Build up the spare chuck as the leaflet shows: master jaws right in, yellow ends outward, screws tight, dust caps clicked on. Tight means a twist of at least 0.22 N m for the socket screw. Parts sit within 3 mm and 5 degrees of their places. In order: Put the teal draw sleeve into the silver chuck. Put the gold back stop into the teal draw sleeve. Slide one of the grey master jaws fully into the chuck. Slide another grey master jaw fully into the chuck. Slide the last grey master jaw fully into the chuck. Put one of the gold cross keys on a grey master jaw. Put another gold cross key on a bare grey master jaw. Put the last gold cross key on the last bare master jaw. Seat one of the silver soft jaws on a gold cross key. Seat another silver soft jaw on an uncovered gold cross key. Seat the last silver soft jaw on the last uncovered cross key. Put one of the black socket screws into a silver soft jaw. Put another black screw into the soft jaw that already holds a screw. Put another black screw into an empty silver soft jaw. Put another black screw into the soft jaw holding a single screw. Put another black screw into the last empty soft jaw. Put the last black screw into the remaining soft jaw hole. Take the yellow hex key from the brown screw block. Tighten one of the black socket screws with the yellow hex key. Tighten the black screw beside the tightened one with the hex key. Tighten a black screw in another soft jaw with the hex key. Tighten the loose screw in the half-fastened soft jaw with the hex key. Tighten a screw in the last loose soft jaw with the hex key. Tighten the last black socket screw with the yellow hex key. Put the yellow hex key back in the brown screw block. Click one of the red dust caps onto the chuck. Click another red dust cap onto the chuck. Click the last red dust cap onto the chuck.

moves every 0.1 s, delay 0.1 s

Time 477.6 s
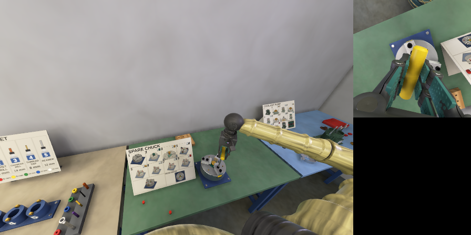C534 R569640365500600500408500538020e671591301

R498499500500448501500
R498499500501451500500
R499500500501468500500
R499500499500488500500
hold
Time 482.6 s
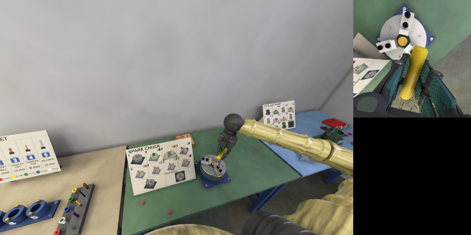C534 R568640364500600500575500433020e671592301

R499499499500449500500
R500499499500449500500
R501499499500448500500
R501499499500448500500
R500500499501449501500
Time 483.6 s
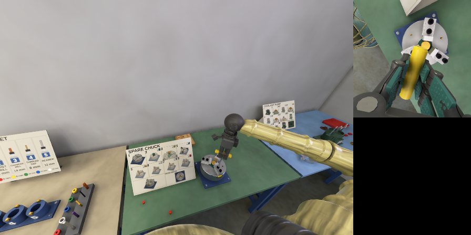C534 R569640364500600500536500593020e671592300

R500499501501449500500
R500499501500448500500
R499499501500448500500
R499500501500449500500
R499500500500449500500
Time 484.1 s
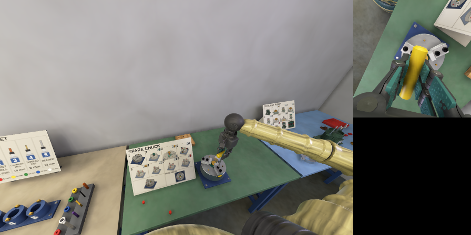C534 R570640364500600500451500587020e671592300

R499499500500448500500
R499499501500448500500
R498499501500449501500
R498499500500449501500
R498499500500448500500
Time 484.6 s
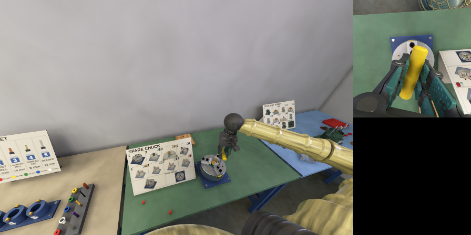C534 R569640365500600500400500500020e671591301

R499499500501458500500
R499499500501479500500
R499499499500494500500
hold
hold
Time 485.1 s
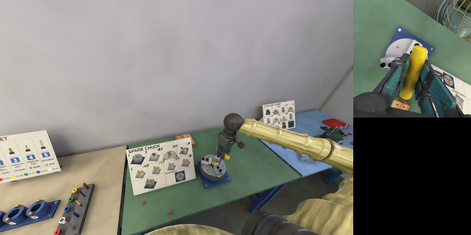C534 R569640365500600500412500453020e671591301

R499500499
R500501499500501500500
R500503499
R499504500
R499503500500502500500
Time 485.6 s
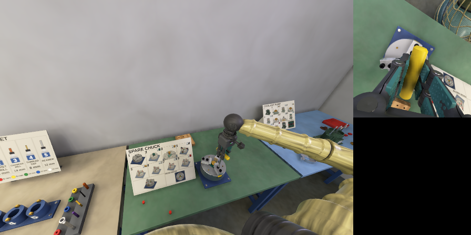C534 R569641365500600500411500454020e671591301

R499501499500507500500
R500500499500519500500
R500500499500536500500
R500499499499547500500
R500499500499551500500
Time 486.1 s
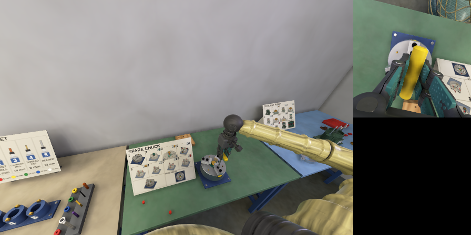C534 R569642365500600500400500492020e671591301

R500499500499552500500
R500499499500552500500
R500499498500551500500
R500499499500551500500
R500499499500552500500
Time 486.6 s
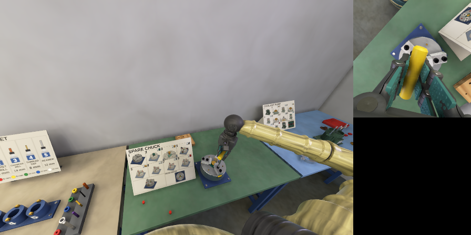C534 R570642365500600500436500577020e671592300

R499500499500552499500
R499500499500552499500
R499500499500552500500
R499500499500551500500
R499500499500551500500
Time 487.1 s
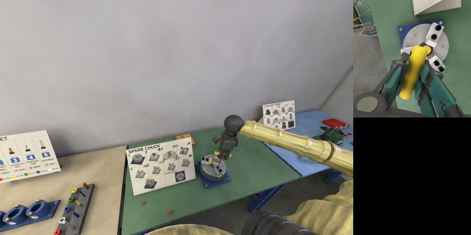C534 R569642364500600500528500596020e671592300

R499500499500552499500
R498499499500552499500
R498500499500552499500
R499500499500552500500
R499500499500552500500
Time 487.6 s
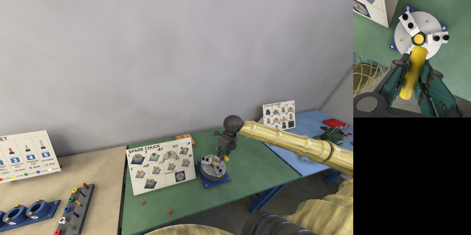C534 R569642364500600500595500531020e671592300

R499499500499551500500
R498499500499551499500
R498499500499552499500
R499499500499552500500
R499499500500552500500
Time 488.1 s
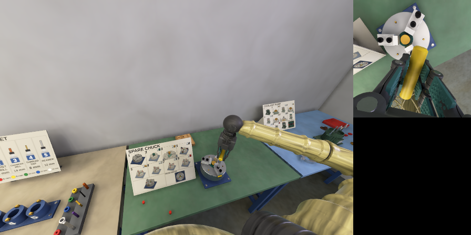C534 R569642364500600500579500439020e671592301

R499499500500552500500
R499500501499552500500
R499500501499552500500
R499499500499545500500
R499497499
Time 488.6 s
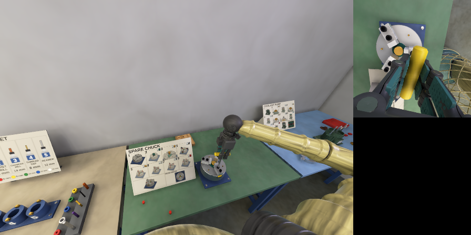C534 R568642365500600500495500400020e671591301

R499494499500501500500
R499493499500485500500
R499496499500468500500
R499499499500455500500
R500499499500450500500
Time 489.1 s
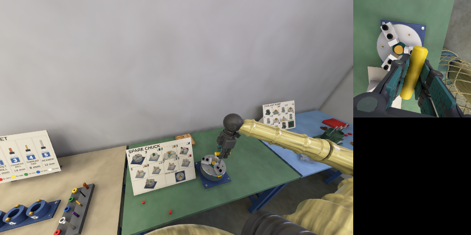C534 R568640365500600500517500401020e671591302

R500499498500449501500
R499499498500449501500
R500499498501449500500
R500499499501449500500
R500500499500449500500
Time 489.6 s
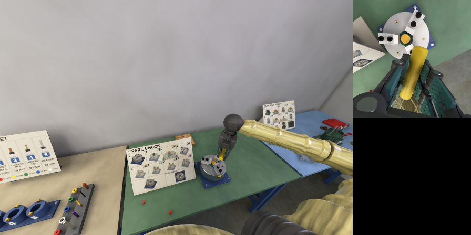C534 R569640364500600500590500457020e671592301

R500500499500448500500
R500499500500448500500
R500499500500449500500
R501499500500449501500
R501499500500448501500
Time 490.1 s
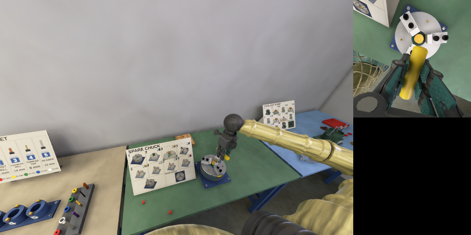C534 R569640364500600500587500550020e671592301

R501499500500448500500
R500500500501449500500
R499500500500449500500
R500499500500448500500
R500499501500448500500
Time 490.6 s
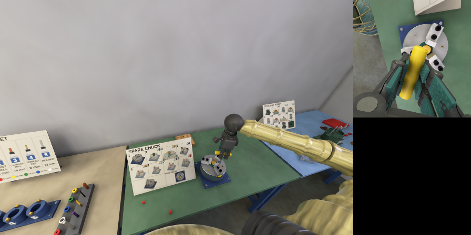C534 R569641364500600500518500598020e671592300

R499499501500449500500
R499499501500449500500
R499499500500449501500
R499499500500448501500
R499499500501448500500
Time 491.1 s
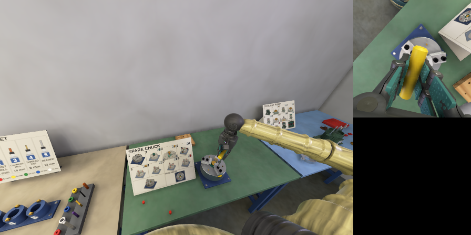C534 R570640365500600499423500563020e671591300

R498500500501449500500
R498500500500449500500
R498499500500448500500
R498499500500451500500
R499499500500468500500
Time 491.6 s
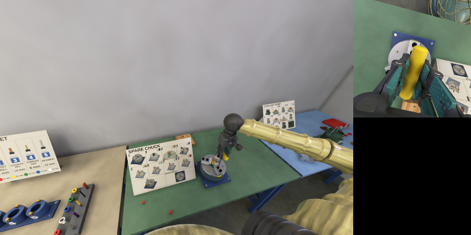C534 R569641365500600500404500472020e671591301

R500499500500488500500
hold
R499499499
R499499499500500500500
hold
R499500500
R499501500
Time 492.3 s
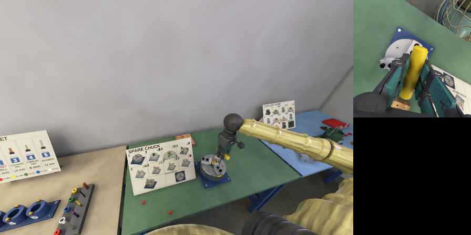C534 R569640365500600500411500454020e671590301

R499502499
R499503499
R499503499500503500500
R500502499500508500500
R500501500500519500500
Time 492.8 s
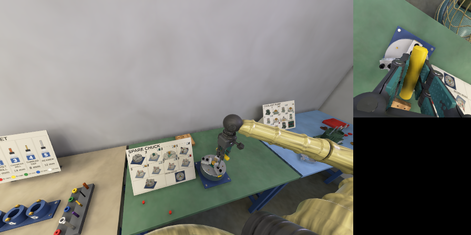C534 R569642365501600500410501456020e671590302

R500500500500535500500
R500499500500547500500
R500499499500551500500
R500499499500551500500
R500499499500551500500
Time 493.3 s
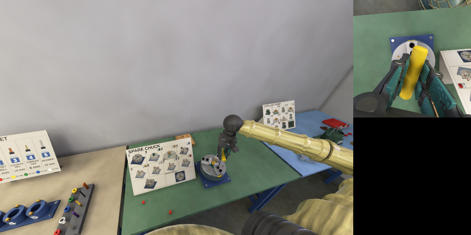C534 R569642365500600500402500521020e671591301

R500499499500552500500
R500499499500552500500
R499499499500551500500
R499499499500551500500
R499499499500552500500
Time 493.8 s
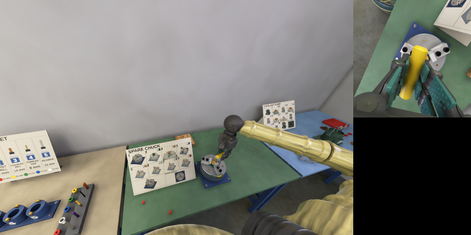C534 R569642365500600500462500592020e671592300

R499499499500552500500
R499499499500552500500
R499499499500552500500
R498499499500551500500
R498499499500551499500
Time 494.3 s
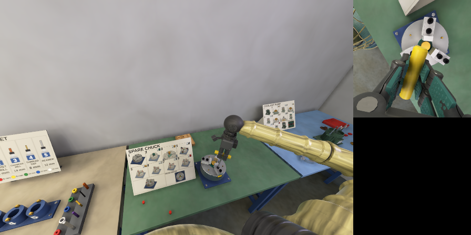C534 R569642364500600500546501589020e671592300

R498499499500552499500
R498499499500552500500
R499499499500551500500
R499499499500546500500
R498499500500537500500
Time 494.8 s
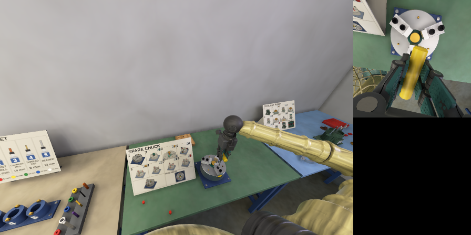C534 R569643364500600500600500503020e671592300

R498499500499530500500
R499499500499528500500
R499499500500528500500
R499499499500528500500
R499499500500528500500
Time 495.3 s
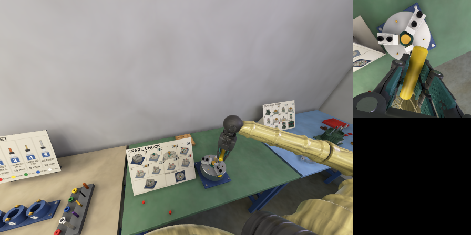C534 R568643364500600500583500445020e671592301

R499499500499527500500
R499499500499527500500
R499499500500528500500
R499499499500528500500
R499499500500528500500
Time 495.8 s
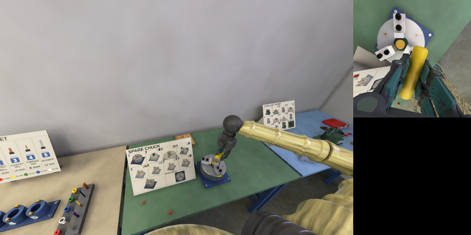C534 R568643364500600500545500411020e671592301

R498499500499524500500
R499499499500492500500
hold
hold
hold
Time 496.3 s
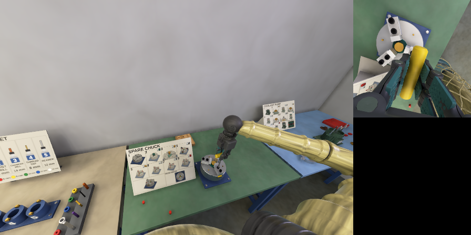C534 R568643364500600500533500405020e671592301

hold
R499500500500504500500
R499499500500508500500
R499499500500509500500
R499499500500509500500
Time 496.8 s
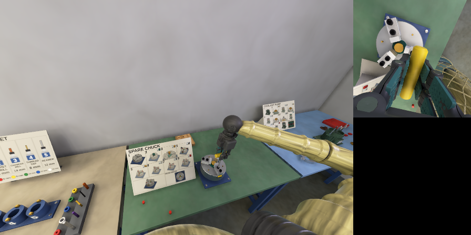C534 R568642364501600500525500403020e670592301

R499500500500508500500
R500499499500507501500
R500499499500507501500
R499499499500500500500
R499499500
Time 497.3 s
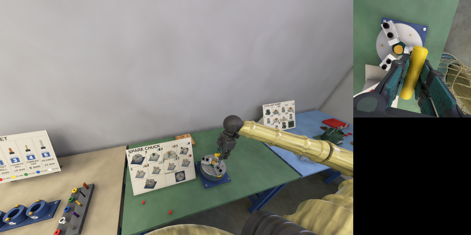C534 R568642364500600501514501401020e671592301

hold
hold
hold
R499499499500499500500
R499499499500491500500
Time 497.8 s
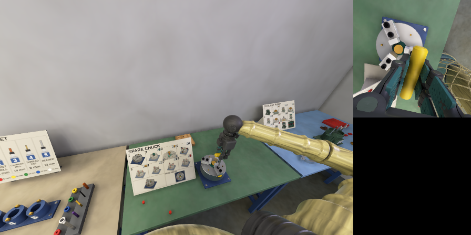C534 R568642365500600500517500401020e670592301

R499498499500485500500
R500495499500489500500
R500493500
R499492500500499500500
R499493500500498500500
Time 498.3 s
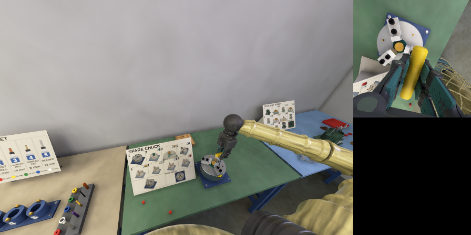C534 R569641364500600500531500405020e671592301

R499496499500491500500
R500498498500481500500
R500499497500468500500
R500500497500457500500
R500500497500451500500
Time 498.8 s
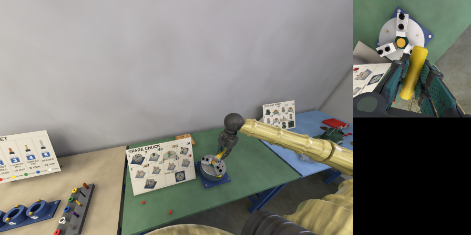C534 R569639364500600500564500423020e671592301

R500499497500449500500
R500499497500449500500
R500499497500449500500
R499499498500448500500
R499499498500448500500
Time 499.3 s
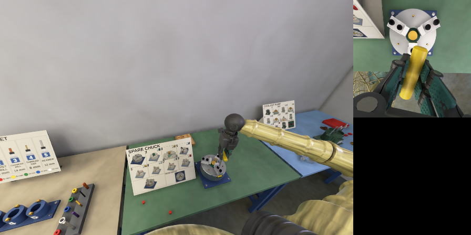C534 R569639362500600500600500508020e671593300

R500499498500448501500
R500499498500448501500
R500499498501448500500
R499499498501448500500
R499499498500448500500
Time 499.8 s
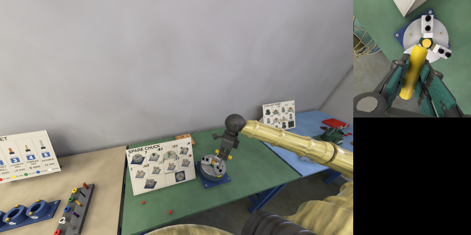C534 R569639362500600500557500582020e671593299

R500499498500448500500
R500499497500448500500
R500500497500448500500
R500500498500448500500
R500499498500448500500
